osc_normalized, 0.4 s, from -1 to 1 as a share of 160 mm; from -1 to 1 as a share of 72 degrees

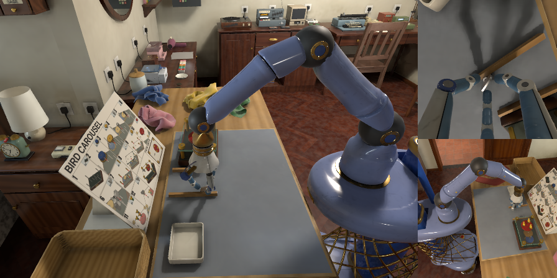R 575 18 38, 0 0 -100, 40 -92 0, 30, tips 0 -23 147, 20 12 147, -20 11 146. Base. Camera 557 602 648, 0 -81 -58, -100 2 -3

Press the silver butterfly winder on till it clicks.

[0.000, 0.000, 0.000, 0.000, 0.000, 0.000, 0.76, 0.000, 0.051, 0.005, -0.041, -0.022, 0.000, 0.029, -0.020, -0.004, 0.000, 0.000, 0.000]
